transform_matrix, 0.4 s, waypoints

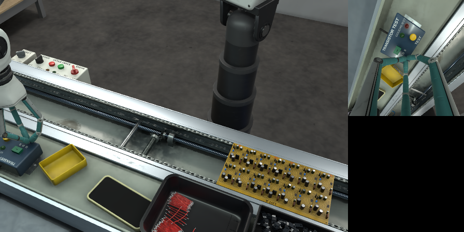R 606 -225 57, 0 0 -100, -93 -37 0, 1, tips 0 -5 198, 8 3 199, -7 3 199. Base. Camera 735 469 730, -49 -51 -71, -72 69 0
matrix: 0.374 -0.927 0.001 0.606 -0.927 -0.374 0.000 -0.225 0.000 -0.001 -1.000 0.057; gripper: 0.001; thumb: 0.000 -0.005 0.198; index: 0.008 0.003 0.199; middle: -0.007 0.003 0.199
base: 0.000 0.000 0.000

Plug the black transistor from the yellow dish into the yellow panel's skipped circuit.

matrix: 0.374 -0.928 0.001 0.605 -0.928 -0.374 0.000 -0.226 0.000 -0.001 -1.000 0.054; gripper: 0.000; thumb: 0.000 -0.003 0.198; index: 0.003 0.002 0.198; middle: -0.003 0.002 0.198
